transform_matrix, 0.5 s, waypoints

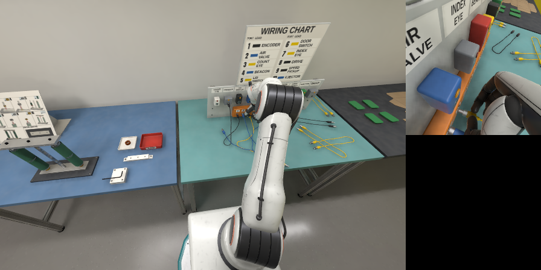R 753 -287 891, 32 27 -91, -3 -95 -30, 0, tips 25 51 155, 26 80 157, 9 62 95, -14 59 84, -30 57 76. Base. Head -8 49. Camera 20 145 1594, 65 -9 -75, -14 -99 0
matrix: 0.948 -0.029 0.316 0.753 -0.120 -0.954 0.274 -0.287 0.294 -0.298 -0.908 0.891; gripper: 0.000; thumb: 0.025 0.051 0.155; index: 0.026 0.080 0.157; middle: 0.009 0.062 0.095; ring: -0.014 0.059 0.084; little: -0.030 0.057 0.076
base: 0.000 0.000 0.000
head: -0.135 0.849

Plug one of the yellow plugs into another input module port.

matrix: 0.947 -0.036 0.320 0.755 -0.131 -0.952 0.278 -0.286 0.295 -0.305 -0.906 0.890; thumb: 0.025 0.054 0.154; index: 0.026 0.076 0.156; middle: 0.009 0.063 0.095; little: -0.030 0.058 0.075
head: -0.133 0.849
